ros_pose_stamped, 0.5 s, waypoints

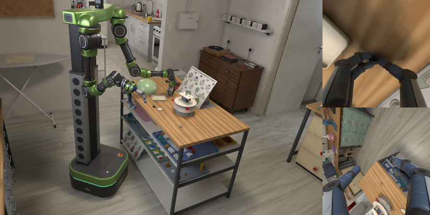R 505 -361 325, 62 -12 -78, -78 -1 -62, 72, tips 0 -45 145, 12 44 147, -12 44 147. L 510 533 18, -2 -7 -100, 38 92 -7, 10, tips 0 12 141, 12 -18 145, -12 -12 144. Base. Camera 1010 -1755 1093, -22 86 -47, 95 29 9
right_pose: {position: {x: 0.5048, y: -0.3609, z: 0.3253}, orientation: {x: -0.654, y: 0.678, z: -0.274, w: 0.192}}
right_gripper: {position: 0.0722}
right_thumb: {thumb_x: 0.0000, thumb_y: -0.0450, thumb_z: 0.1451}
right_index: {index_x: 0.0115, index_y: 0.0441, index_z: 0.1466}
right_middle: {middle_x: -0.0115, middle_y: 0.0444, middle_z: 0.1468}
left_pose: {position: {x: 0.5104, y: 0.5334, z: 0.0179}, orientation: {x: -0.194, y: -0.980, z: 0.035, w: 0.005}}
left_gripper: {position: 0.0100}
left_thumb: {thumb_x: 0.0000, thumb_y: 0.0123, thumb_z: 0.1408}
left_index: {index_x: 0.0115, index_y: -0.0181, index_z: 0.1453}
left_middle: {middle_x: -0.0115, middle_y: -0.0117, middle_z: 0.1435}
base: {forward: 0.0000, left: 0.0000, turn_left: 0.000}

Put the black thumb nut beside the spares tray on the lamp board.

right_pose: {position: {x: 0.5046, y: -0.3612, z: 0.3252}, orientation: {x: -0.656, y: 0.677, z: -0.272, w: 0.193}}
right_gripper: {position: 0.0727}
right_thumb: {thumb_x: 0.0000, thumb_y: -0.0450, thumb_z: 0.1452}
right_index: {index_x: 0.0115, index_y: 0.0442, index_z: 0.1465}
right_middle: {middle_x: -0.0115, middle_y: 0.0448, middle_z: 0.1468}
left_pose: {position: {x: 0.5466, y: 0.4799, z: 0.0837}, orientation: {x: -0.138, y: -0.990, z: 0.036, w: 0.005}}
left_gripper: {position: 0.0000}
left_thumb: {thumb_x: 0.0000, thumb_y: -0.0009, thumb_z: 0.1357}
left_index: {index_x: 0.0115, index_y: 0.0016, index_z: 0.1382}
left_middle: {middle_x: -0.0115, middle_y: -0.0018, middle_z: 0.1400}
base: {forward: 0.0000, left: 0.0001, turn_left: 0.000}
